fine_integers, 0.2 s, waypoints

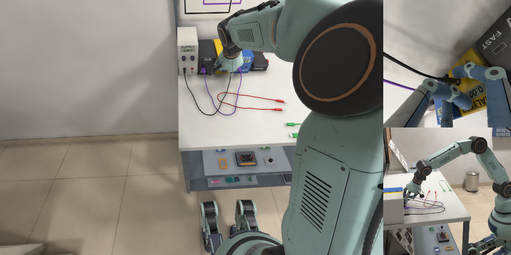R 633 2 26, 43 -21 -88, 90 4 43, 30, tips 0 28 102, 18 8 135, -19 10 136. Base. Camera 74 205 451, 55 -4 -84, -7 -100 0
63267,208,2564,18862,18777,2151,3040,0,2807,10171,1783,785,13496,-1944,1040,13611,0,0,0

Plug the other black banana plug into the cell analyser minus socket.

63329,229,2571,18868,18769,2156,2976,0,2807,10190,1483,985,13896,-1844,940,14011,2,-1,0
